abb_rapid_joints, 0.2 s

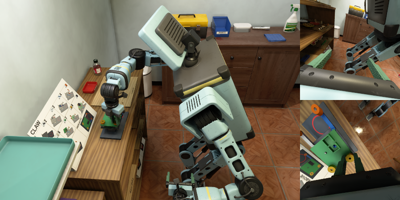R joints 123 -5 -93 70 97 -88 13, 503 96 958, 0 0 -100, -88 48 0, 23. L joints -16 32 20 109 -70 96 -107, 166 287 753, -8 -96 -27, -100 8 1, 110. Torso joints 405. Base. Camera 260 990 1839, 5 -77 -63, -100 -2 -4
T_ROB_R: MoveAbsJ [123.0,-5.0,-93.4,69.6,97.1,-88.2,13.2], vmax, fine, tool0;
T_ROB_R: g_MoveTo 23.2;
T_ROB_L: MoveAbsJ [-15.8,32.1,20.1,109.0,-69.7,96.1,-107.3], vmax, fine, tool0;
T_ROB_L: g_MoveTo 110.0;
Set_torso [405.4];
Set_base [0.0,0.0,0.0];

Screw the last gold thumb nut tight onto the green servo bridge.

T_ROB_R: MoveAbsJ [123.9,-4.9,-94.5,69.6,98.6,-87.4,39.2], vmax, fine, tool0;
T_ROB_R: g_MoveTo 11.9;
T_ROB_L: MoveAbsJ [-15.8,32.1,20.2,109.4,-69.6,96.0,-107.1], vmax, fine, tool0;
Set_torso [404.1];
